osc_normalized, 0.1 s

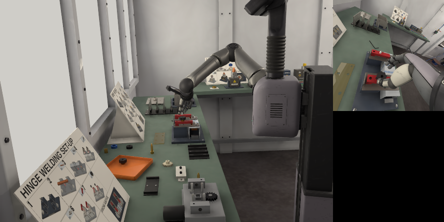R 482 -291 1001, 37 -12 -92, -23 -97 3, 41, tips 12 13 104, 20 67 105, 5 66 105, -9 34 55. Base. Camera 113 1194 1403, 28 -93 -25, -96 -28 -5

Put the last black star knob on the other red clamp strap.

[-0.001, 0.004, 0.002, 0.000, 0.000, 0.000, -0.02, 0.000, 0.000, 0.000, 0.000, 0.000, 0.000, 0.000, 0.000, 0.000, 0.000, 0.000, 0.000, 0.006, -0.047, 0.045]
